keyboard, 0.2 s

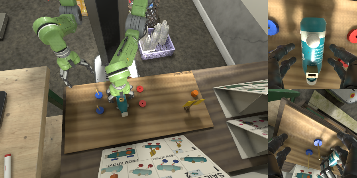R -247 616 340, 16 97 -19, 75 1 66, 110, tips 18 -63 147, 18 63 147, -18 62 147, -18 -62 147. L -37 673 258, 0 100 0, 97 0 25, 77, tips 19 46 147, 18 -48 147, -18 -47 147, -18 46 147. Base. Camera 740, 4 91 41, 100 -5 0

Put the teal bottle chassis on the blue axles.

R> x1 L> a1 f8 x5 thumb 0 -2 0 index 0 5 -1 middle 0 5 -1 ring 0 -5 -1
